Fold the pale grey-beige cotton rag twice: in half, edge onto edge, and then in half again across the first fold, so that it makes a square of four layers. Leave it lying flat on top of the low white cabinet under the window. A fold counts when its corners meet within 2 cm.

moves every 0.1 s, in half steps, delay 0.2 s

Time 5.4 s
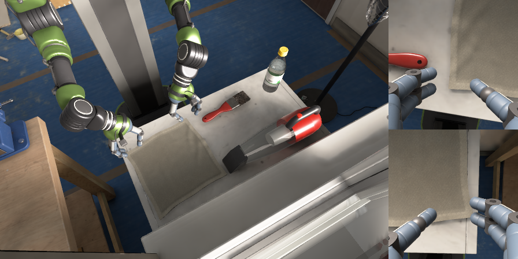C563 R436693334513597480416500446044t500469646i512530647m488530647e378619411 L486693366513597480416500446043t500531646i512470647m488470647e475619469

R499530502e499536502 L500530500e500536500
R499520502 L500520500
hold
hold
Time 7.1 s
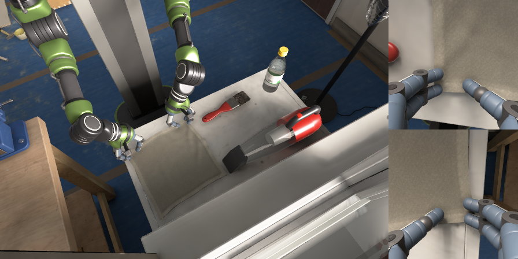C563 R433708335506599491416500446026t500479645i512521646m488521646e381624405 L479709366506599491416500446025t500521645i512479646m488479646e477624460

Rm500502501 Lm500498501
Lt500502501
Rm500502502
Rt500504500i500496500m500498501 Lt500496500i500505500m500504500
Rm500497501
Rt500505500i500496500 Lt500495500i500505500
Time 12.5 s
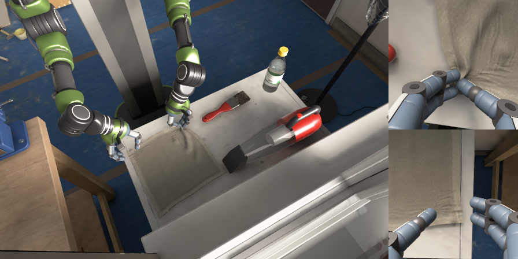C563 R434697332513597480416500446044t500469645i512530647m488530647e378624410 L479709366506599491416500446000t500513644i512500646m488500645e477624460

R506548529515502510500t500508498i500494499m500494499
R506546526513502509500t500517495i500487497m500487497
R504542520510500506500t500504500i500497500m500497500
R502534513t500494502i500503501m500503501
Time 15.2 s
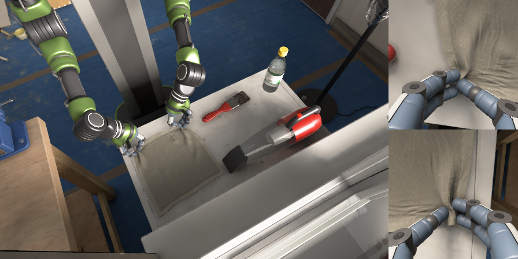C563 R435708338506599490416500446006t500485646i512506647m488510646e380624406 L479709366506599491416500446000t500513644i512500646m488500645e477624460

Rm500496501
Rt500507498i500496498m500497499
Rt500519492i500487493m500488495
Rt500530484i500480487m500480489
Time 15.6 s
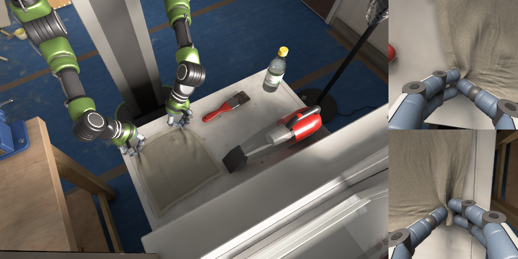C563 R435708338506599490415500447004t500484646i512502647m488507646e380624406 L479709366506599491416500446000t500513644i512500646m488500645e477624460

Rt500532481i500478486m500478488
Rt500530482
Ri500479487
Rm500483491
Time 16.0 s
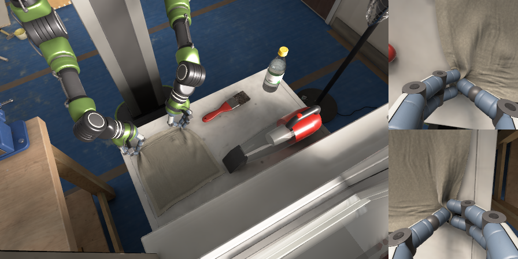C563 R435709338506599491416500447000t500488644i512501645m488503644e380624406 L479709366505599491416500446000t500513644i512500646m488500645e477624460

R499504502
hold
R499500502 L499504504
R496484505497502500500t500528483 L498488506497500497500
R494464510494502498500 L497468510494502495500
R493442515490502494500 L494444513490502494500
R492426519488502492500 L491426516488502492500
R489414522485502490500 L492414519485502490500
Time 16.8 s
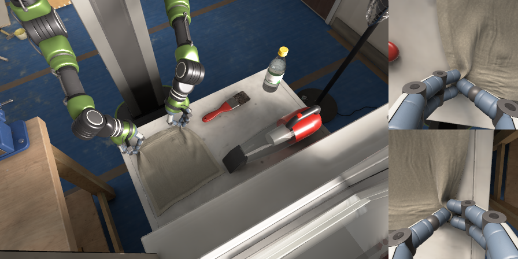C563 R435704339507599488415500447000t500488644i512500645m488503644e378624410 L479705366507599488415500447000t500513644i512501646m488500645e476624464

R488404524482504490500 L490404521484504488500
R486396525481504489500 L490394521481504489500
R485388527479504487500 L488388524479504487500t500473485
R484386531476502488500 L486386525476504485500
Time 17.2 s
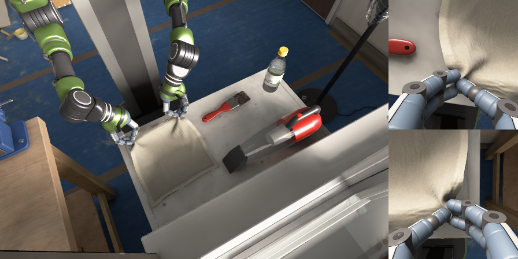C563 R433689342512597478414500449000t500488644i512500645m488503644e372623421 L477689369513597479414500448000t500513643i512501646m488500645e475623475

R483386535473502485500 L484386531473504485500
R481388537472504484500 L483388533472504484500
R480392538470504482500 L484392534471504485500
R481400534472504484500 L485400529472504484500
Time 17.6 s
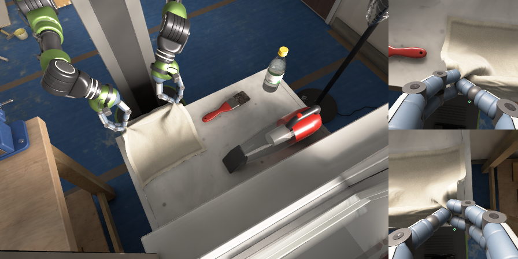C563 R430670347520591465413500450000t500488644i512500645m488503644e365619435 L475670373520591465413500450000t500513643i512500646m488500645e476619488

R483410533475502486500 L486410525475502486500
R485422527478502489500 L489422522478502486500
R488432524479502490500 L489432519481502489500
R490444518482502490500 L491444516484502491500
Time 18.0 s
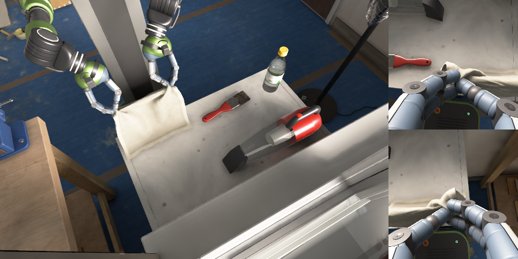C563 R427654353527583451412500452000t500488644i512500645m488503644e359613448 L473654378527583451413500452000t500513643i512500646m488500645e480615499

R493454515487502491500 L491454513487502494500
R495470509 L495470509491500495500
hold
hold
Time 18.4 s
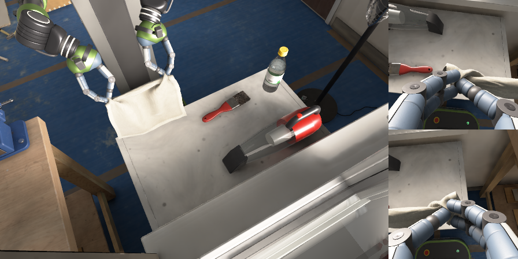C563 R426645355530577444412500453000t500488644i512500645m488503644e356608455 L472645380530577444412500453000t500513643i512500646m488500645e485612504

hold
hold
hold
hold
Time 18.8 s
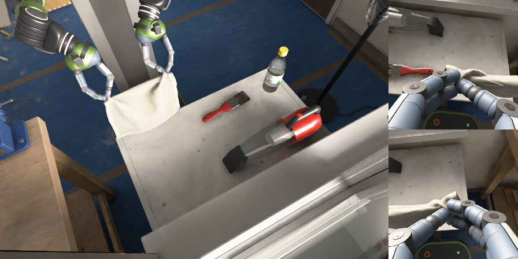C563 R426644355530577444412500453000t500488644i512500645m488503644e356608455 L472645380531577444412500452000t500512643i512500646m488500645e486612504

R500502500 L501502498
hold
hold
hold
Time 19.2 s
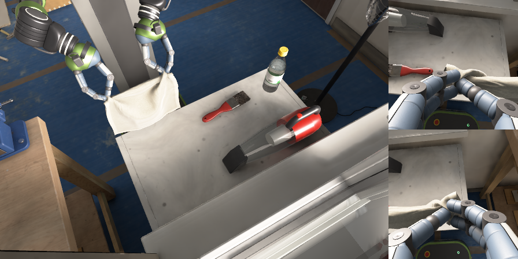C563 R426645355530577444412500453000t500488644i512500645m488503644e356608455 L472645380531577444412500452000t500512643i512500646m488500645e485612504

hold
hold
hold
hold
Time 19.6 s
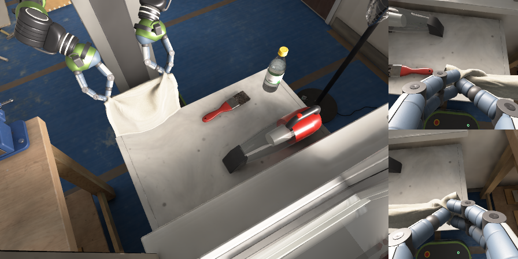C563 R426645355530577444412500453000t500488644i512500645m488503644e356608455 L472645380531577444412500452000t500512643i512500646m488500645e485612504

R502520491505500504500 L504518493507500504500
R507540482512500508500 L508538481515502507500
R516558463519500511500 L519556463521502513500
R526564446524500512500 L527562447522502514500
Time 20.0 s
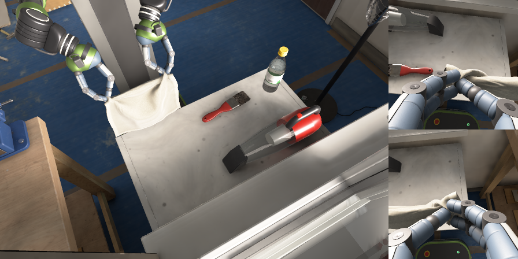C563 R427647354529579446412500453000t500488644i512500645m488503644e357610453 L472648379530579446412500452000t500513643i512500646m488500645e483613502

R536556428522500511500 L537554429521500513500
R542544417518500510500 L544544419518500510500
R547532411513500509500 L549532413515500507500
R547528411512500508500 L550528411513500506500
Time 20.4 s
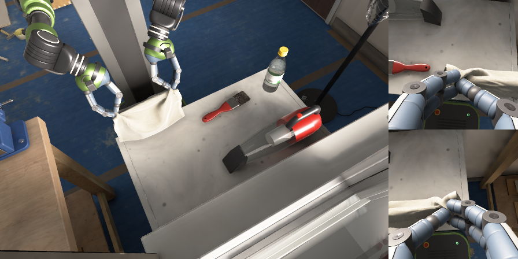C563 R432657344524587456412500453000t500488644i512500645m488503644e364618437 L477657369523587456412500453000t500513643i512500646m488500645e476620487

R547530414509500505500 L549530413509500505500
R545538417507500504500 L545540417507500504500
R541550422506500502500 L541552422506500502500
R539560428 L539560428
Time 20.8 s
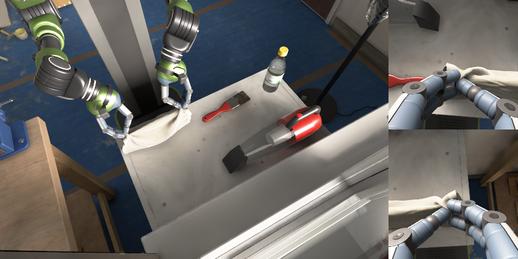C563 R440663329520590461412499453000t500488644i512500645m488503644e373623419 L486663354520590462412500453000t500513643i512501646m488500645e475624468

R536568431 L537566432502500501500
R535570435502500501500 L536570436
R532568438 L532568441
R530562444 L531564445500500500500
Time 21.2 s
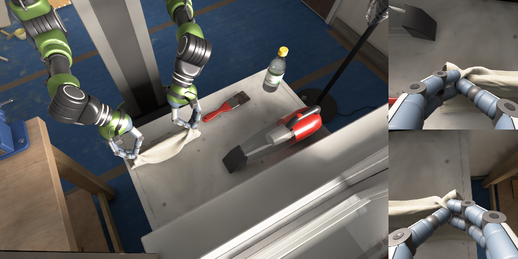C563 R446674317519591463412500453000t500488644i512500645m488503644e380624406 L492674342519591463412500453000t500513643i512501646m488500645e478624455

R525552453 L525552453
R520540464 L520542464
R511524478 L511524478500500500500
R504512493
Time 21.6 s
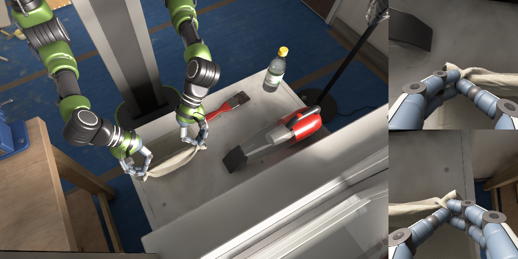C563 R451684308519591464412499452000t500488644i512500645m488503644e385623396 L497684333519591464412500453000t500513643i512501646m488500645e481623445

hold
hold
hold
L500500503
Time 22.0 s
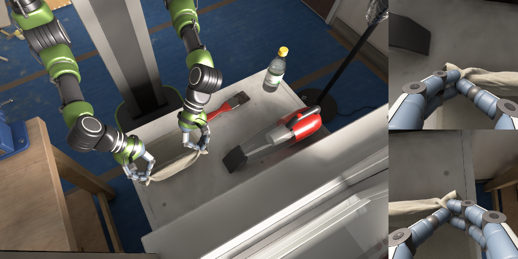C563 R452686307519591464412499453000t500488644i512500645m488503644e386623395 L497686332519591464412500453000t500513643i512501646m488500645e481623443

hold
hold
R500496503
L499498504
hold
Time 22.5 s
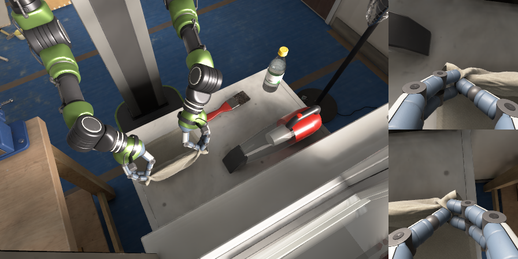C563 R452686307519591464412499453000t500488644i512500645m488503644e386623395 L498686332519591464412500453000t500513643i512501646m488500645e481623443

R499498502
hold
hold
R494508513505502507500 L489506509508496499500
R486518528507504514500 L476514522517494496500
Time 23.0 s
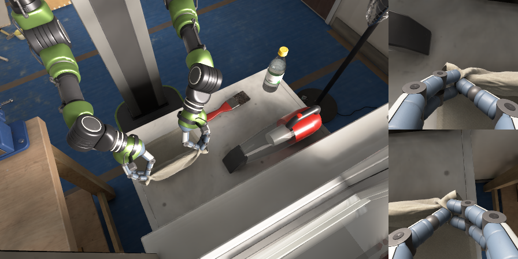C563 R452685307519591464412499452000t500488644i512500645m488503644e386623395 L497686332519591464412500453000t500513643i512501646m488500645e481623443

R474524554510506522500 L458522546524492494500
R463526577511508528500 L446524569528492492500
R453524597509508529500 L437524591531492492500
R448524606509506532500 L435522600531494492500
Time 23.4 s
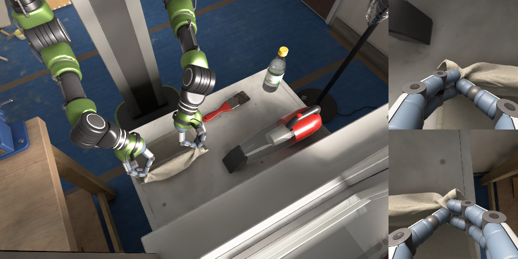C563 R448689314509594468411493455000t500488644i512500645m488503644e385624398 L492689338523594475414508450000t500512643i512500646m488500645e479623445

R452530601507506532500 L442528595530494489500
R460534587507506532500 L451534582529494488500
R468538565505506528500 L463536561526494488500
R476532546503504524500 L475534544522496490500
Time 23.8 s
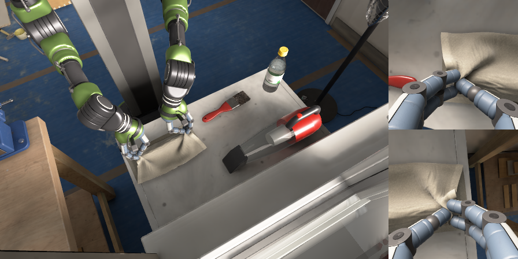C563 R439694331490595472412478458000t500488644i512501645m488503644e379624408 L482694354529595493416522450000t500512643i512500646m488499645e477624452

R486522528503502515500 L485522527515498495500
hold
hold
hold
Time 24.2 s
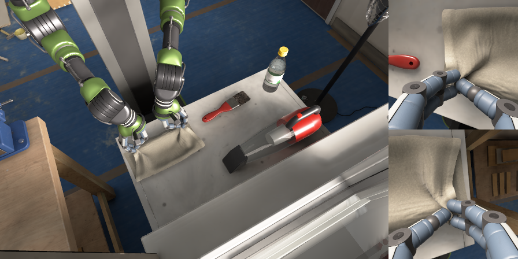C563 R436699336479594474414470459000t500488644i512501645m488503644e378624409 L479698360533594503418531451000t500512643i512500646m488499645e477624452

hold
hold
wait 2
Rt500527484i500479488 Li500522486
Rt500519490i500489493m500491495 Lt500482491i500512491m500510493
